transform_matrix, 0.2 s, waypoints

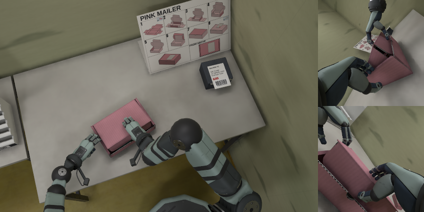R 537 -127 899, 34 -3 -94, 94 -8 34, 58, tips 12 6 104, 17 79 106, 3 76 105, -10 74 102. L 590 18 869, 14 -45 -88, -25 84 -47, 36, tips 13 -15 104, 17 -63 105, 3 -64 105, -11 -64 102. Base. Camera 218 -1 2143, 24 -22 -95, -66 -75 0
right matrix: 0.086 0.937 0.338 0.537 0.996 -0.082 -0.027 -0.127 0.002 0.339 -0.941 0.899; gripper: 0.058; thumb: 0.012 0.006 0.104; index: 0.017 0.079 0.106; middle: 0.003 0.076 0.105; ring: -0.010 0.074 0.102
left matrix: -0.956 -0.254 0.144 0.590 -0.292 0.843 -0.451 0.018 -0.007 -0.474 -0.881 0.869; gripper: 0.036; thumb: 0.013 -0.015 0.104; index: 0.017 -0.063 0.105; middle: 0.003 -0.064 0.105; ring: -0.011 -0.064 0.102
base: 0.000 0.000 0.000

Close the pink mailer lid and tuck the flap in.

right matrix: 0.086 0.964 0.253 0.538 0.996 -0.084 -0.018 -0.128 0.004 0.253 -0.967 0.894; gripper: 0.043; thumb: 0.013 0.014 0.105; middle: 0.003 0.074 0.105
left matrix: -0.955 -0.267 0.131 0.590 -0.297 0.859 -0.417 0.020 -0.002 -0.437 -0.900 0.853; gripper: 0.022; thumb: 0.013 -0.016 0.104; index: 0.017 -0.049 0.103; middle: 0.003 -0.063 0.105
